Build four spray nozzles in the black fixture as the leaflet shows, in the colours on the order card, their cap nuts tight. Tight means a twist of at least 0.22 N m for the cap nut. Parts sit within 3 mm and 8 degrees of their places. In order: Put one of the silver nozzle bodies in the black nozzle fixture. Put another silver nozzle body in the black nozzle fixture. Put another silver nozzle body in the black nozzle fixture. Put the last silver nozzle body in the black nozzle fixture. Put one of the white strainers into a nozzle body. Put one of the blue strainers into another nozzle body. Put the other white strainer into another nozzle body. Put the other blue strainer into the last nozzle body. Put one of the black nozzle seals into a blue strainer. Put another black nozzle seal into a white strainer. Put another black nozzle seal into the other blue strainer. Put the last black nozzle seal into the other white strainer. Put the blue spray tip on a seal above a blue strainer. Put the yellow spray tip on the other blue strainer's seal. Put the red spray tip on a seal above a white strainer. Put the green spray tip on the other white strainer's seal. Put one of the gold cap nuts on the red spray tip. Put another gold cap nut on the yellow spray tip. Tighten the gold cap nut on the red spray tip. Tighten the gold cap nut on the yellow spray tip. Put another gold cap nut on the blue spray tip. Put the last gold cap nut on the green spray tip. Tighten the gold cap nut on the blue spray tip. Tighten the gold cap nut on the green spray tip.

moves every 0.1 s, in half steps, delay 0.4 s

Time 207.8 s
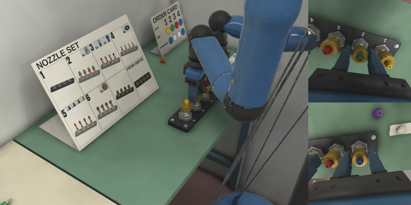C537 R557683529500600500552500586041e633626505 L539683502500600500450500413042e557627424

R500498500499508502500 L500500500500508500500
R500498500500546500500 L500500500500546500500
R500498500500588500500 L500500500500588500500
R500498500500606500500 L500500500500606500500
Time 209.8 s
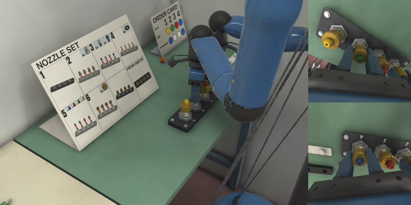C537 R558683529500600500455500411033e633626505 L539683502500600499543500590033e557627425

hold
R499500502502500501514 L499500502500500500514
R499500502502500501509 L499500502500500500509
hold
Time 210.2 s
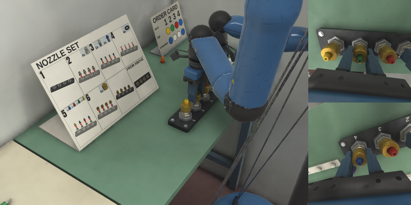C537 R558683529500600500432500427033e633626505 L539683502500600499567500575033e557627425

hold
hold
hold
R501498498500492500500 L501500498500492500500
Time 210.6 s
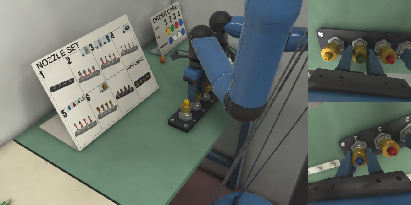C537 R557683529500600500431500427037e634626505 L539683502500600500567500575047e557627425

R501498498500452500500 L501500498500452500500
R501500498500412500500 L501500498500412500500
R500500500500394500500 L500500500500394500500
R500500500500392500500 L500498500500392500500
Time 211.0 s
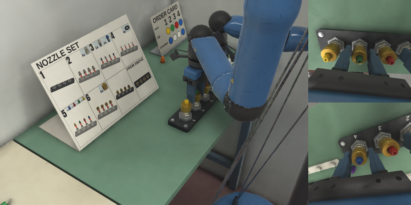C537 R557683529500600500433500426042e634626505 L539683502500600500565500576042e557627425

R500500500500392500500 L500498500500390500500
R500500500500390500500 L500500500499390502500
R500500500500390500500 L500500500499392502500
R500498500500392500500 L500500500500392500500
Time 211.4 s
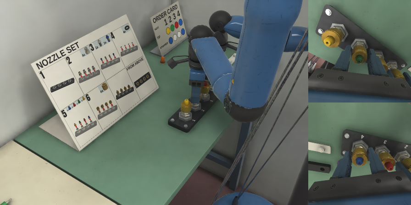C537 R557683529499600500501500400042e634626505 L539683502501600500496500600042e557627424

R500498500500392500500 L500500500500390500500
R500500500500390500500 L500500500498390499500
R500500500500390500500 L500500500500392500500
R500500500500392500500 L500500500500392500500
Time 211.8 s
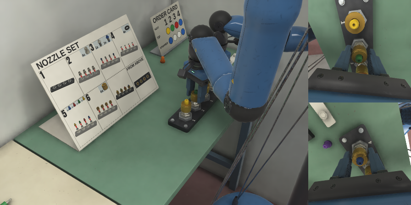C537 R557683529500600500575500434042e634626505 L539683502500600500423500564042e557627424

R500500500500390500500 L501498498500390500500
R500500500502390501500 L500498500500390500500
R500498500502392501500 L500500500500392500500
R501498498500400500500 L500500500500400500500
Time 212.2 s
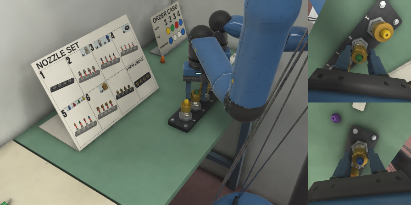C537 R557683529500600500599500512042e633626505 L539683502500600500401500486042e557627424

R500500500500438500500 L500500500500438500500
R500500500500478500500 L500500500500478500500
hold
hold
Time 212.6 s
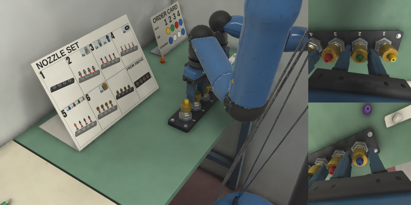C537 R557683529500600500560500580042e634626505 L539683502500600500442500418042e557627424

R500500500500500500482 L501500498500500500482
hold
hold
hold
hold
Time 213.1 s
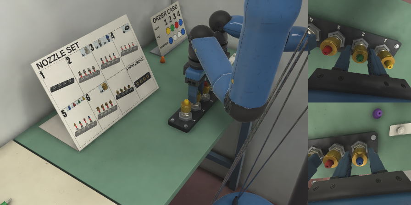C537 R557683529500600500552500586042e634626505 L539683502500600500451500413042e557627424

hold
R500500500500508500500 L500498500500508500500
R500500500500548500500 L500498500500548500500
R500500500500588500500 L500500500500588500500
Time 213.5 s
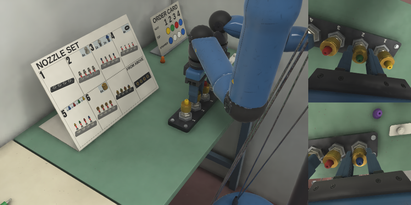C537 R557683529500600500551500586033e634626505 L539683502500600500451500413033e557627424

R500500500500606500500 L500500500500606500500
R500500500500608500500 L500500500500608500500
R498500499500608500500 L500500500500608500500
R498500499500610500500 L500500500500610500500
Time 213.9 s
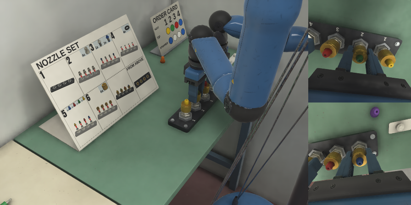C537 R557683529500600500571500570033e634626505 L539683502500600500430500428033e557627424

R498500499500610500500 L500500500500610500500
R498500499500610500500 L500500500501610498500
R498500499500608500500 L500500500501608498500
R498500499499608502500 L500500500500608500500
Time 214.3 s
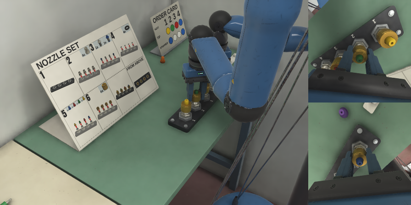C537 R558683529500600500600500495033e634626505 L539683502500600500400500502033e557627424

R498500499499608502500 L500500500500610500500
R497500500500610500500 L500500500500610500500
R497500500500610500500 L500500500501610498500
R497500500500608500500 L500500500501608498500
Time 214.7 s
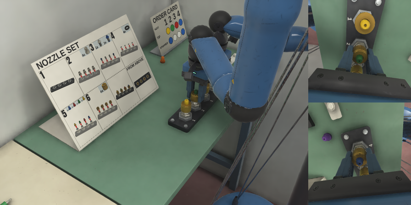C537 R558683529500600500563500422033e634626505 L539683502500600500435500576033e557627424

R497500500500608500500 L500500500500608500500
R497500500502602501500 L500500500500602500500
R499500502502564501500 L500498500500564500500
R499500502499522502500
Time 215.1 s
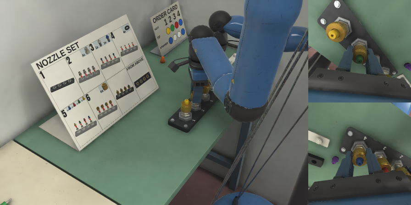C537 R558683529500600500484500401033e633626505 L539683502500600500513500599033e557627424

hold
hold
hold
hold
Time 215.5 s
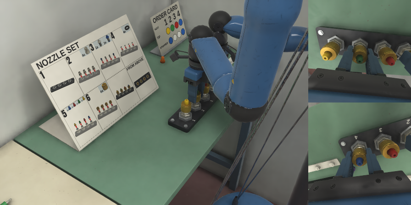C537 R558683529500600500432500427033e633626505 L539683502500600500566500575033e557627424

hold
hold
hold
R497500500502500501514 L500498500500500500515
R497500500502500501509 L500498500500500500509
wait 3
R500500500500498500500
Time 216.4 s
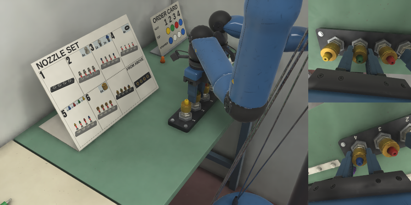C537 R558683529500600500431500427033e634626505 L539683502500600500566500575033e557627424

R503500500500474500500 L500500500500476500500
R503500500500430500500 L500500500500432500500
R500498500500400500500 L500498500500402500500
R500498500500392500500 L500498500500392500500
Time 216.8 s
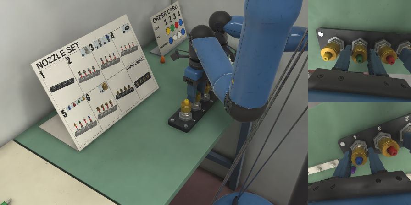C537 R557683529500600500431500427042e633626505 L539683502500600500566500575042e557627424

R500500500500392500500 L500500500500390500500
R500500500500390500500 L500500500500390500500
R500500500500390500500 L501500498500390500500
R500500500500392500500 L501500498500392500500
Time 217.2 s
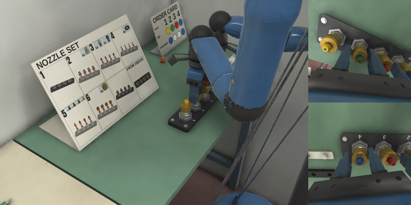C537 R557683529500600500481500402042e634626505 L539683502500600500517500599042e557627424

R500500500500392500500 L500500500498392499500
R500498500500392500500 L500500500498392499500
R500498500500390500500 L500500500500390500500
R500500500500390500500 L500500500500390500500
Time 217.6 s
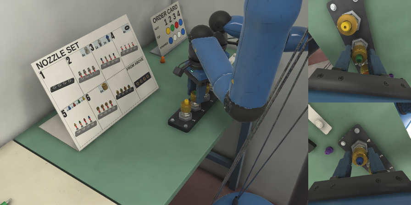C537 R557683529500600500560500420042e634626505 L539683502500600500438500578042e557627424

R500500500500392500500 L500498500500392500500
R500500500500392500500 L500498500500392500500
R500500500499390502500 L500500500500390500500
R500500500499390502500 L500500500498390499500
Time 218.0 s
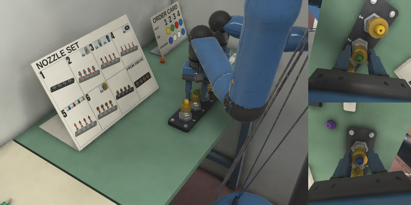C537 R557683529500600500600500491042e633626505 L539683502500600500400500506042e557627424

R500500500500416500500 L500500500498416499500
R500500500502460501500 L500500500500460500500
hold
R501498498500500500500
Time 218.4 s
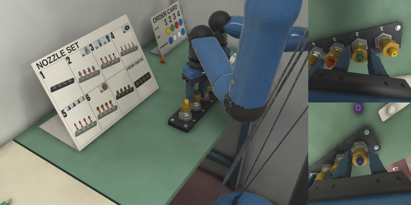C537 R557683529500600500573500568042e633626505 L539683502500600500428500430042e557627424

hold
hold
hold
hold
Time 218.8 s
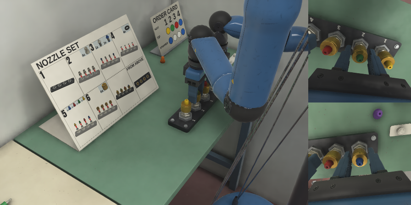C537 R557683529499600500551500586042e634626505 L539683502501600500451500413042e557627424

hold
hold
R500500500500500500482 L501500498500500500482
hold
L500500500
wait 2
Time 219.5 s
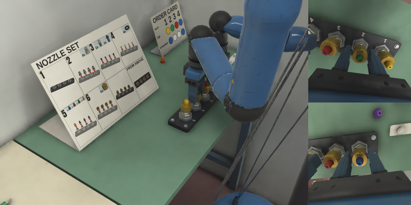C537 R557683529500600500552500586042e634626505 L539683502501600500451500413042e557627424

hold
hold
hold
R500500500500526500500 L500500500500526500500
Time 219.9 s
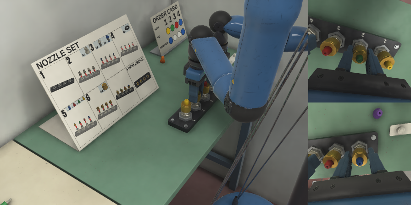C537 R557683529500600500552500586033e634626505 L539683502501600500451500413033e557627424

R500500500500570500500 L500500500500570500500
R500500500500598500500 L500500500500598500500
R500500500500608500500 L500500500500608500500
R500500500500610500500 L500500500500610500500
R498500499500610500500 L500500500500610500500
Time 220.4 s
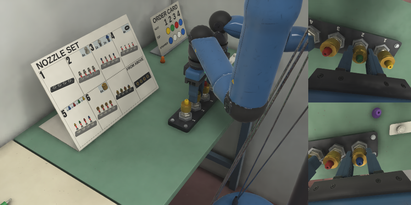C537 R557683529500600500564500577033e634626505 L539683502501600500438500422033e557627424

R498500499500608500500 L500500500501608498500
R498500499500608500500 L500500500501608498500
R498500499500608500500 L502500501501610498500
R498500499500610500500 L502500501501610498500
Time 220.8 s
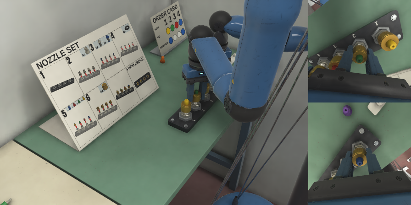C537 R558683529500600500600500505033e634626505 L539683502500600499400500492033e557627424

R498500499499610502500 L502500501501610498500
R498500499499610502500 L502500501501610498500
R497500500499610502500 L502500501501608498500
R497500500499608502500 L502500501501608498500
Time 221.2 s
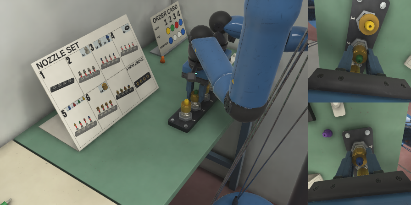C537 R558683529500600501571500429033e634626505 L539683502500600500428501569033e557627424

R497500500500608500500 L501500498501610498500
R497500500500610500500 L501500498501610498500
R499500502499584502500 L501500498500584500500
R499500502499540502500 L501500498500540500500
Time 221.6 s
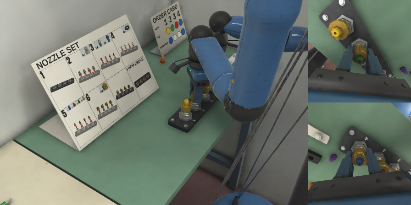C537 R558683529500600500495500400033e634626505 L539683502500600500502500600033e557627424

hold
hold
R498500499502498501515 L500500500498500499514
R498500499502498501509 L500500500498500499509
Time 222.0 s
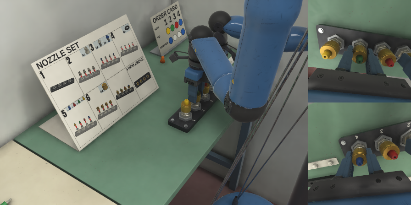C537 R558683529500600499433500426033e633626505 L539683502500600500565500576033e557627424

hold
R499500502500500500500
hold
hold
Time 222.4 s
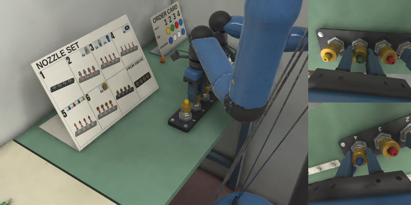C537 R558683529500600500432500427033e634626505 L539683502500600500567500574033e557627424

R501500498500492500500 L500500500500492500500
R501500498500454500500 L500500500500452500500
R500498500500412500500 L500500500500412500500
R500498500500394500500 L501500498500394500500
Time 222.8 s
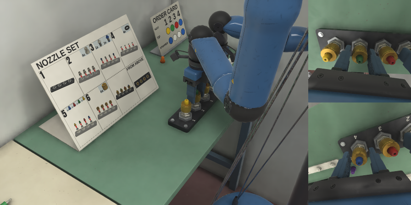C537 R557684529500600500432500427042e633626505 L539683502500600500567500575042e557627424

R500500500500392500500 L501500498500392500500
R500500500500392500500 L500498500500392500500
R500500500500392500500 L500498500500390500500
R500500500500390500500 L500500500500390500500
